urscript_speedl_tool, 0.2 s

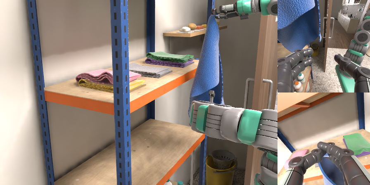R 324 28 1293, -88 17 45, 48 31 82, 0, tips 0 -1 143, 12 -5 143, -12 5 147. L 312 410 1117, 46 28 84, 88 0 -48, 44, tips 0 31 145, 12 -30 147, -12 -30 147. Camera 1671, 0 28 96, 100 1 0

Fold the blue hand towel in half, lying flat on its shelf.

speedl(in_tool([0.000, 0.000, 0.000, 0.00, 0.00, 0.00]), a=5) # right
rq_move(255) # right
set_thumb([0.000, 0.000, 0.000]) # right
set_index([0.000, 0.000, 0.000]) # right
set_middle([0.000, 0.000, 0.000]) # right
speedl(in_tool([0.000, 0.000, 0.000, 0.00, 0.00, 0.00]), a=5) # left
rq_move(165) # left
set_thumb([0.000, 0.000, 0.000]) # left
set_index([0.000, 0.000, 0.000]) # left
set_middle([0.000, 0.000, 0.000]) # left
